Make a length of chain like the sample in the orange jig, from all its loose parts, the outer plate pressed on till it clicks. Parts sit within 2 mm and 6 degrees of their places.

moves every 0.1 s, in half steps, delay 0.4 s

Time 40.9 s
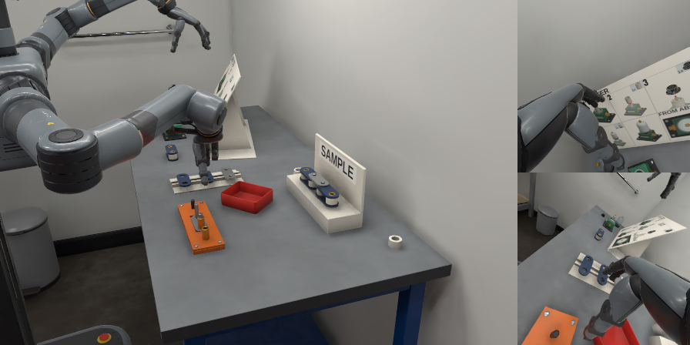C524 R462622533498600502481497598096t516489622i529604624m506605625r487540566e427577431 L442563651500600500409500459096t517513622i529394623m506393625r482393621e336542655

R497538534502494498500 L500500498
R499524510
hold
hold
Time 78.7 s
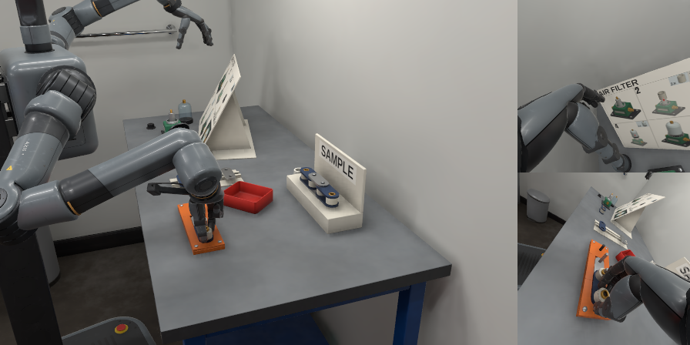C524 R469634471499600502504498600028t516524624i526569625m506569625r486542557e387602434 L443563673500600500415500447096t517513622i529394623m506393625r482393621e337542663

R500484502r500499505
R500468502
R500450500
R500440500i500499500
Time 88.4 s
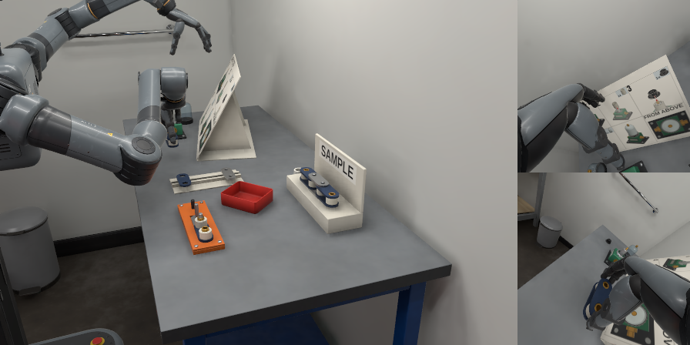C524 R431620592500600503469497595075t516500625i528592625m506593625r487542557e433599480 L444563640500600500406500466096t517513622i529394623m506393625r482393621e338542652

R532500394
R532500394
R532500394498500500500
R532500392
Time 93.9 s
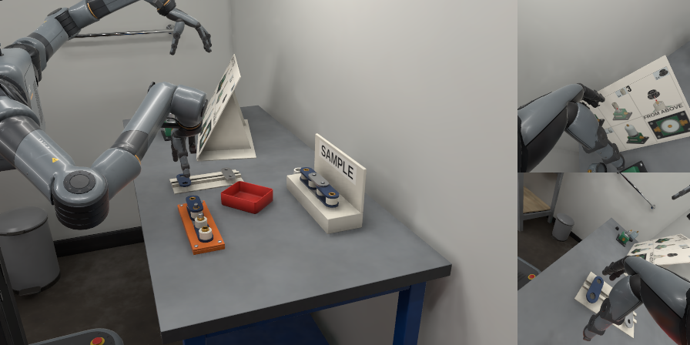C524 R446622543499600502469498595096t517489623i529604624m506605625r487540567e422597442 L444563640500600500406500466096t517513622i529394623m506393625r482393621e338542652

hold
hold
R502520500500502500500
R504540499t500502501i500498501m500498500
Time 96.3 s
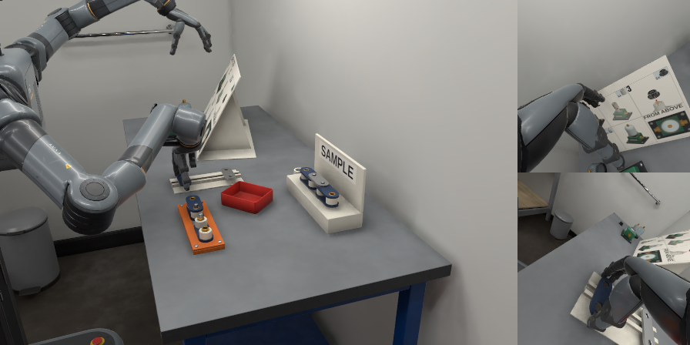C524 R445637549499600503469497595077t516502624i528595625m506596625r487540562e421603446 L444563640500600500406500466096t517513622i529394623m506393625r482393621e338542652

R501446494
R509436466
R518442434500502500500r500501499
R525466409
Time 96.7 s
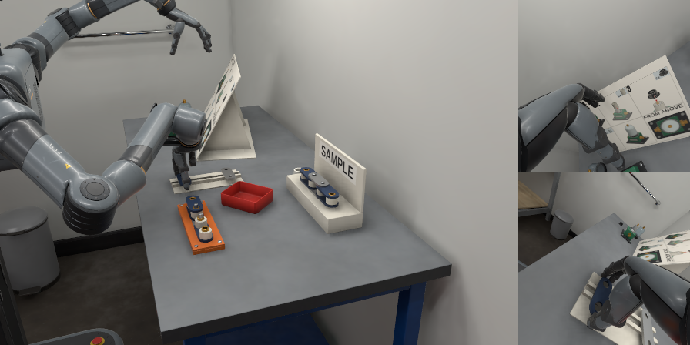C524 R445636549499600503469497595077t517502624i528595625m506596625r487540559e421603446 L444563640500600500406500466096t517513622i529394623m506393625r482393621e338542652

R531488396
R532498392
R532500392
R532502392
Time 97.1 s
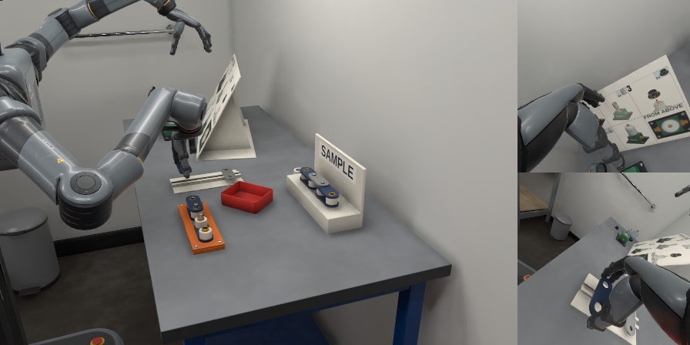C524 R449624537500600503469497595077t517502624i528595625m506596625r487542557e419597437 L444563640500600500406500466096t517513622i529394623m506393625r482393621e338542652

R532502392
R532500392500500500500
R534500390
R534500390
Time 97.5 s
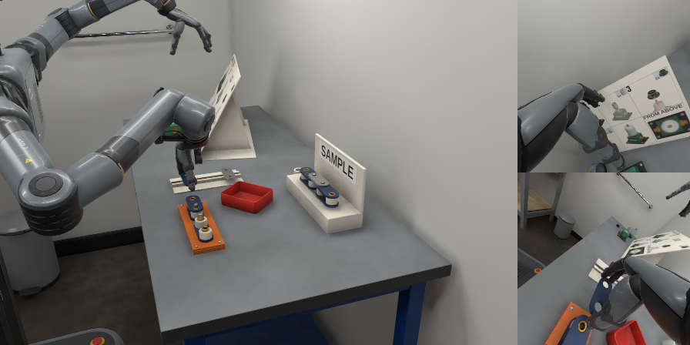C524 R456624514500600503469497595077t517502624i528595625m506596625r487542557e410591424 L444563640500600500406500466096t517513622i529394623m506393625r482393621e338542652

R532502394498502500500
R525510415e481484485
R517516439t502513500r500501500
R509510468
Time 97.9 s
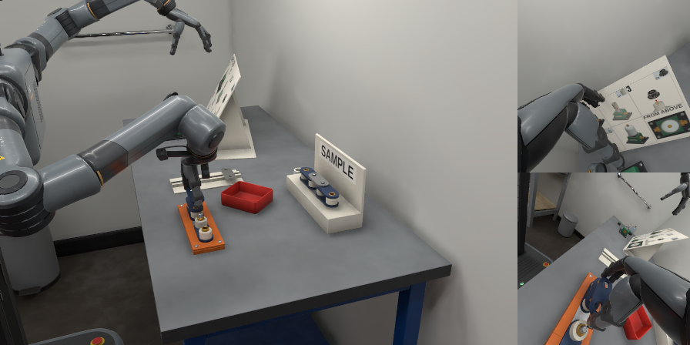C524 R463623491500600504470496595077t517502624i528595625m506596625r487542557e402587418 L444563640500600500406500466096t517513622i529394623m506393625r482393621e338542652

R504504489
hold
hold
R500504500496498503500
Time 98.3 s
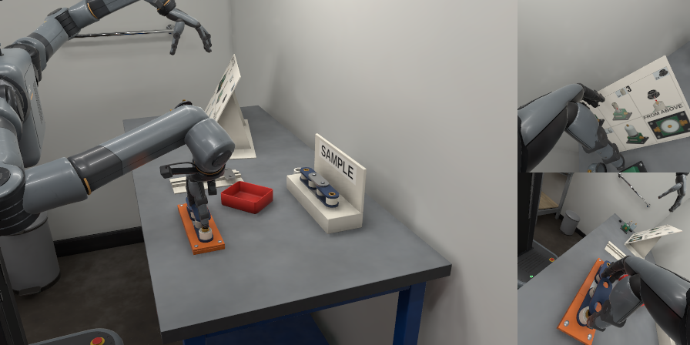C524 R467626477500600504470496595077t517502624i528595625m506596625r486543557e399585415 L444563640500600500406500466096t517513622i529394623m506393625r482393621e338542652

R502508500495496505500
R502516500
R500522500
R498520500
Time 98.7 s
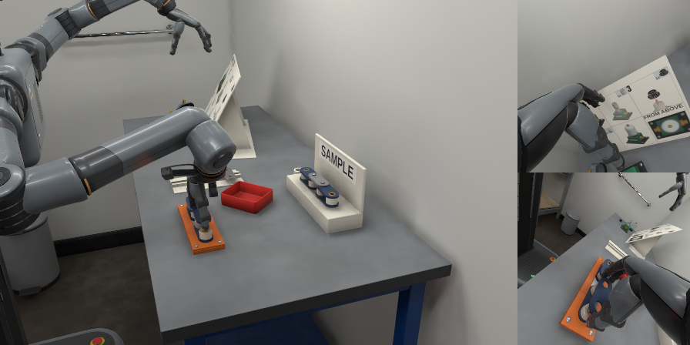C524 R467626477499600502470497595077t518502624i528595625m506596625r486543557e400585416 L444563640500600500406500466096t517513622i529394623m506393625r482393621e338542652

R498512500t500512501
R500508500
R500506500
R500504500
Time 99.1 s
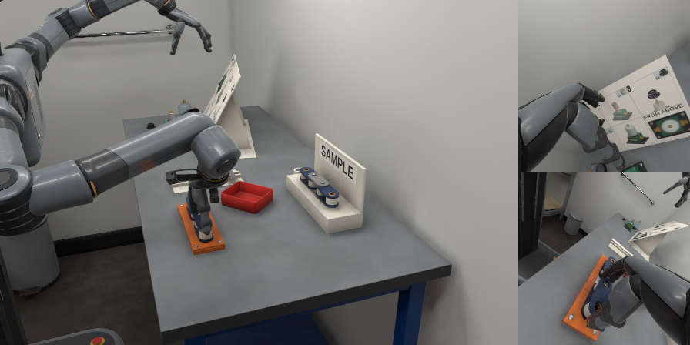C524 R468630477498600501469498595077t518502624i528595625m506596625r486543557e401586417 L444563640500600500406500466096t517513622i529394623m506393625r482393621e338542652

hold
hold
hold
Rt500506500i500497500m500496500
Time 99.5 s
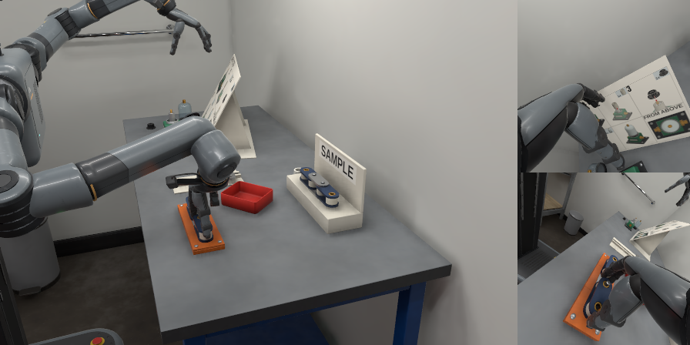C524 R468632477498600501469498595077t517502624i528595625m506596625r486543557e401587417 L444563640500600500406500466096t517513622i529394623m506393625r482393621e338542652

Rt500501500i500499500m500499500
Rt500499500i500501500m500501500
Rt500499500i500502500m500502500
Rt500498500i500503500m500503500
Rt500498500i500503500m500503500
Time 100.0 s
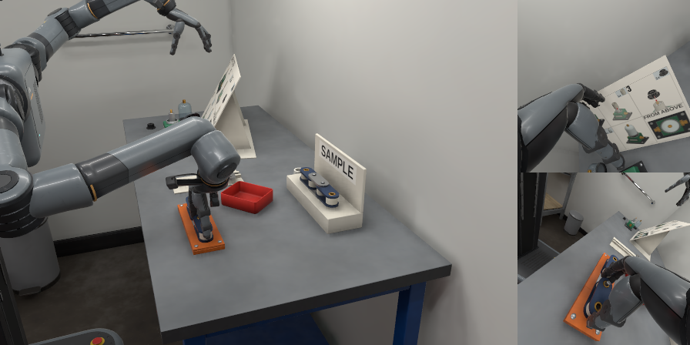C524 R468632477498600501469498595078t517501624i528595625m506596625r486543557e401587417 L444563640500600500406500466096t517513622i529394623m506393625r482393621e338542652

Rt500497500
Rt500496500r500498504
Rt500496500r500499505
Rt500497500r500499505
R500486500t500498500r500499506
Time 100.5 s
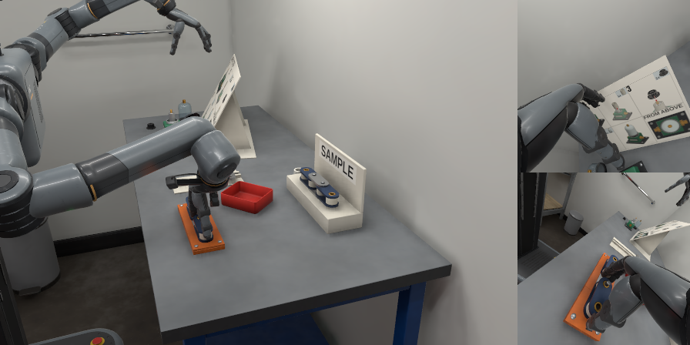C524 R468632477498600501469498595084t517499624i528599625m506599625r486543557e401587417 L444563640500600500406500466096t517513622i529394623m506393625r482393621e338542652

R500462500
R501450520t500497499i500503499m500504500r500499504
R505456556
R509472586m500503500
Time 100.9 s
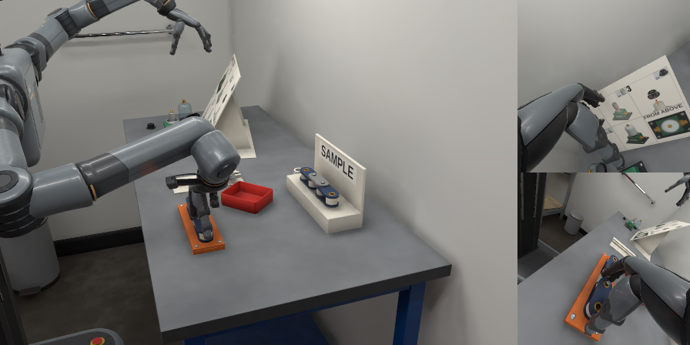C524 R468632477498600501469498595089t517494624i528600625m506600625r487542561e401587417 L444563640500600500406500466096t517513622i529394623m506393625r482393621e338542652

R512488601502500500500
R512498605
R510500606
R510500606502500498500
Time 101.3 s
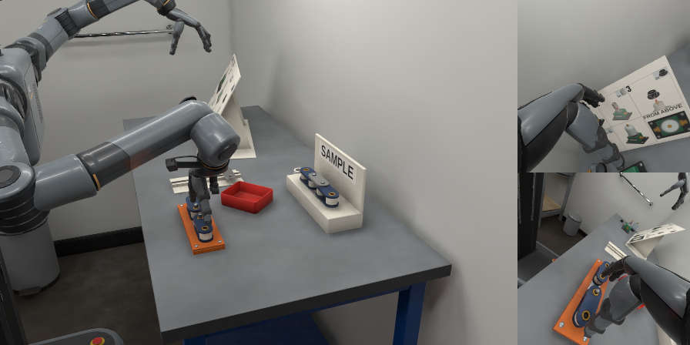C524 R468623482498600501469498595094t517491623i529602624m506603625r487540566e404585418 L444563640500600500406500466096t517513622i529394623m506393625r482393621e338542652

R510498608
R510500608
R512500607
R512500607
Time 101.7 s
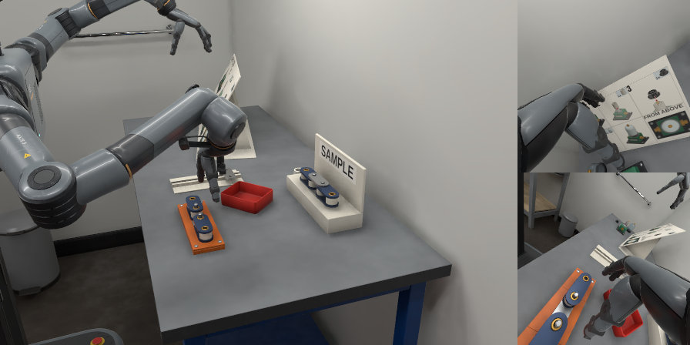C524 R471622507498600501468498595096t517490623i529603624m506604625r487540567e417591431 L444563640500600500406500466096t517513622i529394623m506393625r482393621e338542652

R510500606504500497500
R510502606
R512502607
R510514590
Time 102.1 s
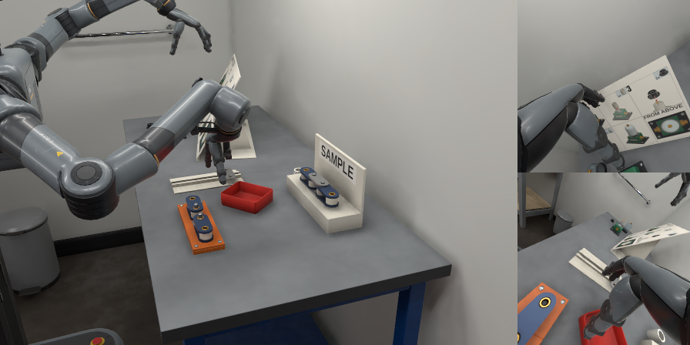C524 R473621531498600501468498595096t517490623i529603624m506604625r487540567e428593447 L444563640500600500406500466096t517513622i529394623m506393625r482393621e338542652

R505534560
R504538528e501506518
R501520508
hold
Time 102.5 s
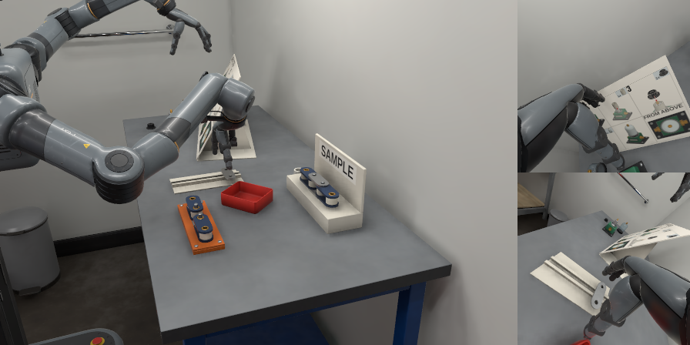C524 R475622554499600502468497595096t517490623i529603624m506604625r487540567e434594465 L444563640500600500406500466096t517513622i529394623m506393625r482393621e338542652

hold
hold
R502522498
R503544495t500502501i500498501m500498500
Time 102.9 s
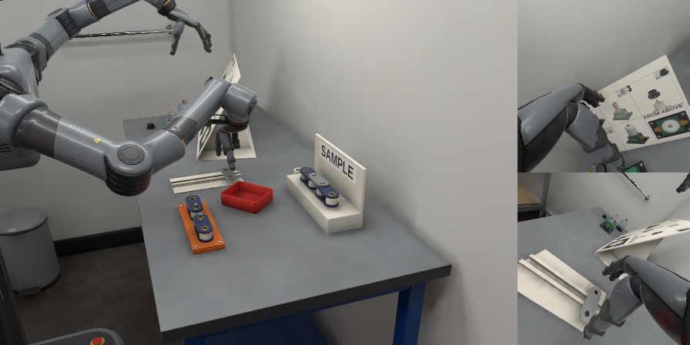C524 R476627560499600503468497595096t517490623i529603624m506604625r487540567e434594467 L444563640500600500406500466096t517513622i529394623m506393625r482393621e338542652

R501550496500502500500
R502540498m500498500
R500522500i500499500
hold
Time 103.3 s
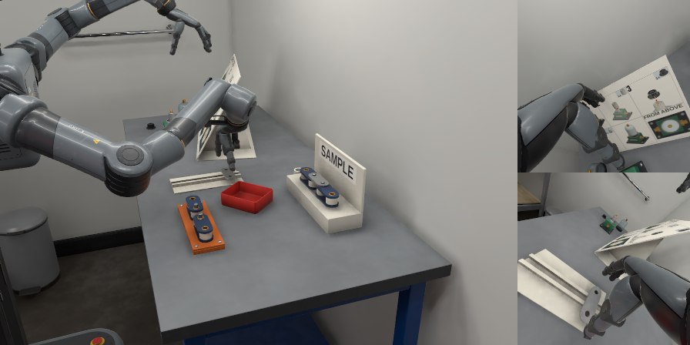C524 R476631559499600503468497595096t517490623i529603624m506604625r487540567e433596467 L444563640500600500406500466096t517513622i529394623m506393625r482393621e338542652

R500500500
Rt500503500i500498500m500498500
Rt500509500i499492500m500492500
Rt500512500i499489500m500488500
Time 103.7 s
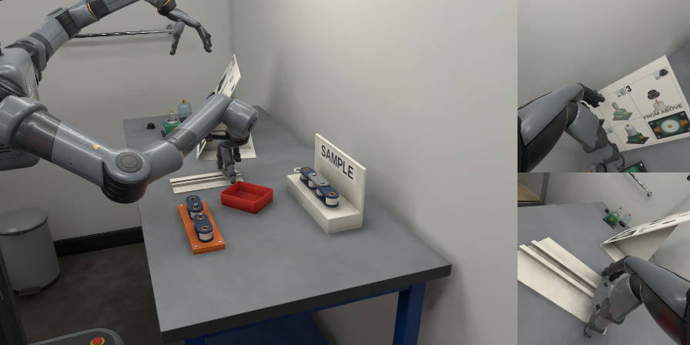C524 R476638559499600503469497595092t517492623i529601625m506602625r487540567e432598467 L444563640500600500406500466096t517513622i529394623m506393625r482393621e338542652

Rt500511500i499490500m500488500
Ri500502500m500488500
Rt500504500i500501500m500500499
Rt500509501i500497501m500499500r500500498
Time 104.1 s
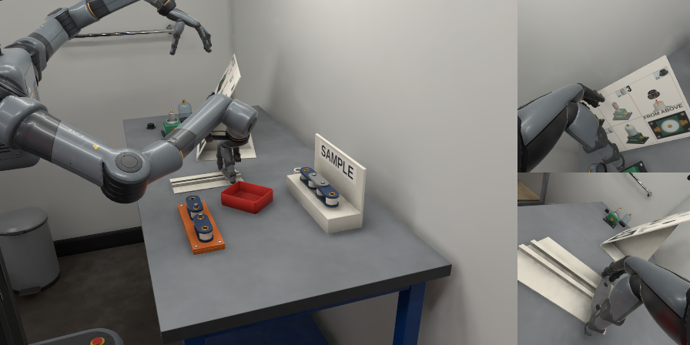C524 R476638559499600503469497595085t517496624i528597625m506599625r487540567e432598467 L444563640500600500406500466096t517513622i529394623m506393625r482393621e338542652

Rt500514501i500493501m500496500r500500497
Ri500494500m500494500
Ri500494500m500493499r500500497
Rt501512500r500500497
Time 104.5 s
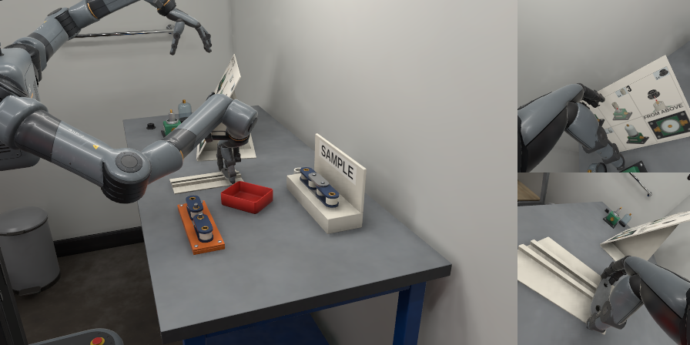C524 R476638559499600503469497595075t517501623i528593625m506592625r487540567e432598467 L444563640500600500406500466096t517513622i529394623m506393625r482393621e338542652

hold
Rm500494500r500500497
R498494500
R498474500
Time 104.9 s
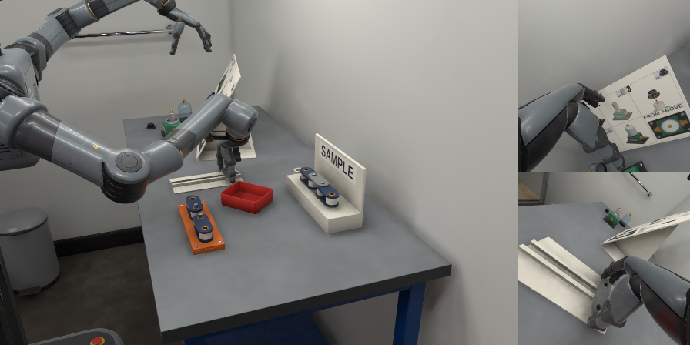C524 R476638559499600503469497595073t516503624i528592625m506592624r487540562e432598467 L444563640500600500406500466096t517513622i529394623m506393625r482393621e338542652

R499450494r500501498
R493436471
R489438441
R483462416r500501498
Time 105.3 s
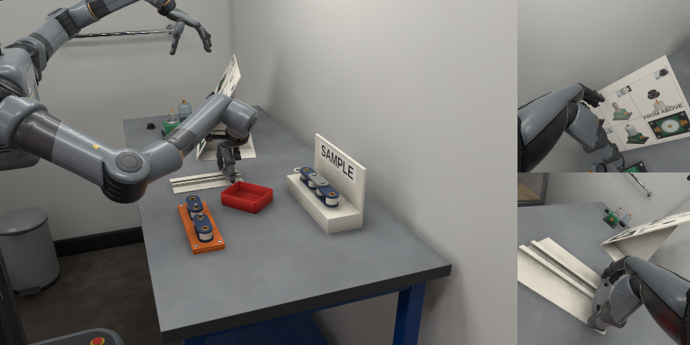C524 R476636559499600503469497595073t517503624i528592625m506593624r487540560e432598467 L444563640500600500406500466096t517513622i529394623m506393625r482393621e338542652

R481486400
R480500394
R480500394500502500500
R480500396
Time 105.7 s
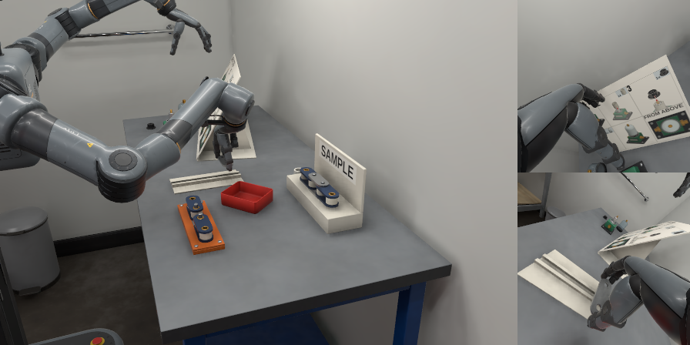C524 R474624548500600503469497595073t517503624i528592625m506593624r487541558e431595457 L444563640500600500406500466096t517513622i529394623m506393625r482393621e338542652

R480500396
R480502396
R480502394e443470430
R480500394
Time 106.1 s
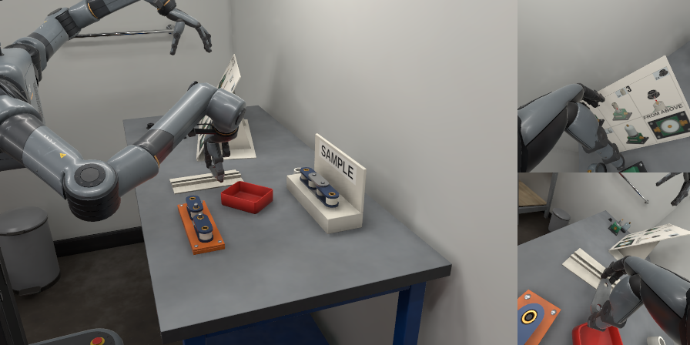C524 R470624528501600503470497595073t517503624i528592625m506593624r487542556e424594442 L444563640500600500406500466096t517513622i529394623m506393625r482393621e338542652

R480502398498502500500
R483508418
R489512443
R495510470
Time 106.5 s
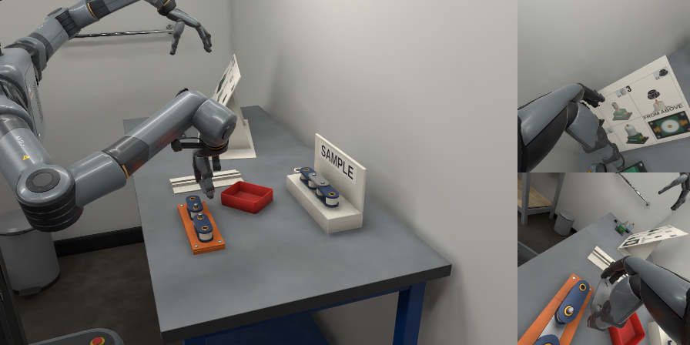C524 R466624502501600503470497595073t517503624i528592625m506593624r487542556e409588423 L444563640500600500406500466096t517513622i529394623m506393625r482393621e338542652

R498504490t502512501r500501500
hold
hold
R500508500499500504500
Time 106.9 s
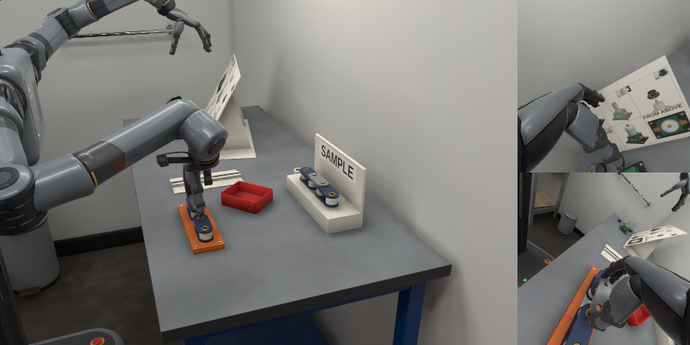C524 R463625489501600503471497596073t517503624i528592625m506593624r487542556e401585417 L444563640500600500406500466096t517513622i529394623m506393625r482393621e338542652

R502516500499498504500
R502518502500498502500
R502514502
R500508500
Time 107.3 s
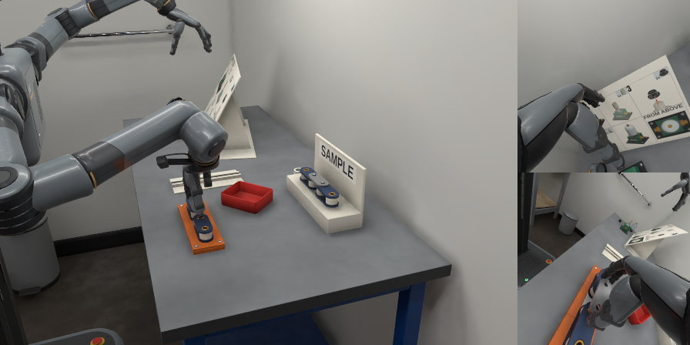C524 R463626489499600502471498596073t518503624i528592625m506592624r486543556e401586417 L444563640500600500406500466096t517513622i529394623m506393625r482393621e338542652

R500504498
R500506498
hold
hold
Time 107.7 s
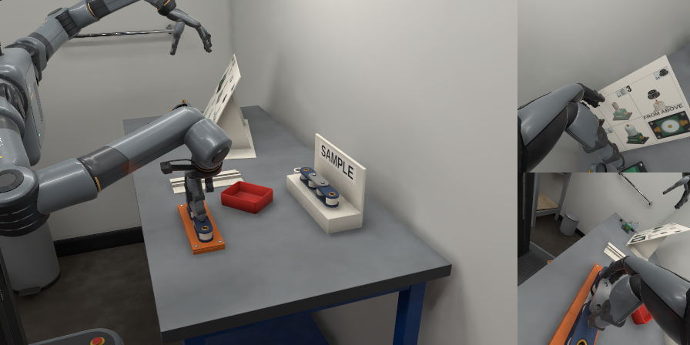C524 R464629489498600502470497595073t518503624i528592625m506592624r486543556e402587418 L444563640500600500406500466096t517513622i529394623m506393625r482393621e338542652

Rt500506500i500497500m500497500
Rt500499500i500499500m500499500
Ri500501500m500501500
Rt500498500i500502500m500502500
Rt500498500i500503500m500503500
Rt500497500i500503500m500503500
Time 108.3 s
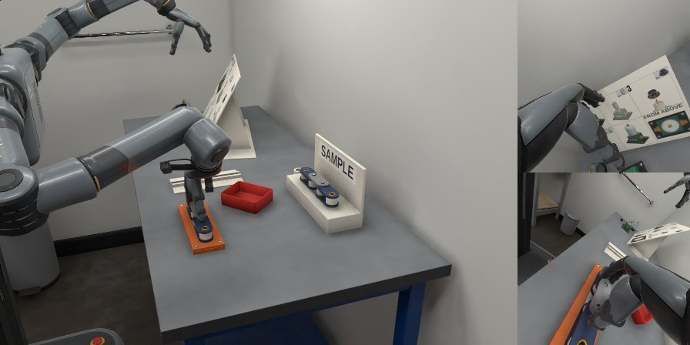C524 R464629489499600502470498595073t517503624i528592625m506592624r486543556e402587418 L444563640500600500406500466096t517513622i529394623m506393625r482393621e338542652

Rt500495500i500504500m500504500
hold
Rt501496500
Rt501497500
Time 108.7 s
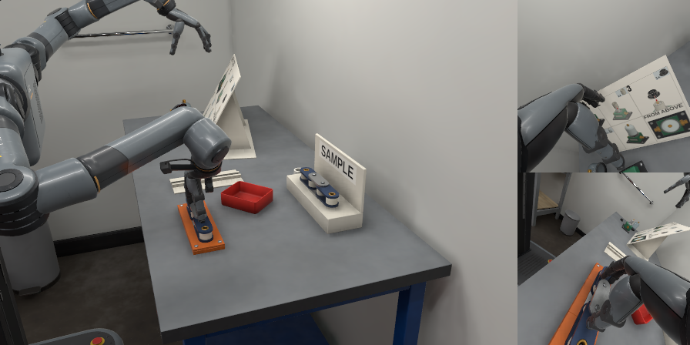C524 R464629489499600502470498595078t517501624i528595625m506595625r486543556e402587418 L444563640500600500406500466096t517513622i529394623m506393625r482393621e338542652

R498494500t501497500
R497474505
R490468528500500500500t501500500m500501500r500499502
R479482562498500498500t500501500r500499505
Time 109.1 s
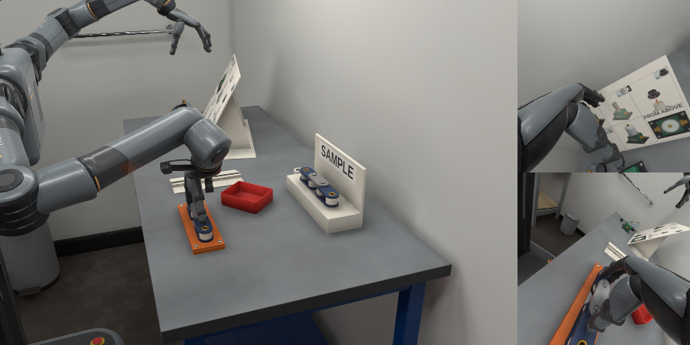C524 R464629489499600502470498595084t517497624i528598625m506598625r486543556e402587418 L444563640500600500406500466096t517513622i529394623m506393625r482393621e338542652

R478502568495500497500t499500500r500499505
R487520547r500499505
R493526521r500499505
R499522504r500499504
